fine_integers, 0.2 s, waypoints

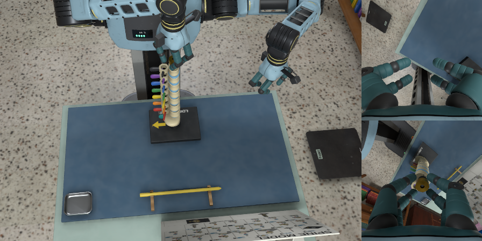R 375 47 362, -3 -1 -100, 80 60 -2, 19, tips 18 -17 131, 19 17 131, -19 17 131, -19 -17 131. L 356 347 180, 0 0 -100, 57 -82 0, 35, tips 18 25 110, 19 -25 110, -19 -25 109, -19 25 109. Base. Camera 1106 1 1219, -53 5 -85, 8 100 1
37523,4671,36154,-13990,-27884,261,1863,1849,-1750,13120,1857,1733,13125,-1857,1724,13109,-1857,-1741,13130,35640,34711,17972,-29962,-9427,51,3466,1850,2549,10986,1857,-2537,10968,-1857,-2511,10948,-1857,2497,10925,0,0,0

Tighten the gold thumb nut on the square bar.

37550,4720,36181,-13958,-27893,270,1900,1805,-1773,13171,1857,1725,13129,-1857,1695,13100,-1857,-1732,13135,35630,34717,17983,-29964,-9428,46,3511,1850,2548,10991,1857,-2531,10930,-1857,-2537,10958,-1857,2439,10912,22,-1,-1
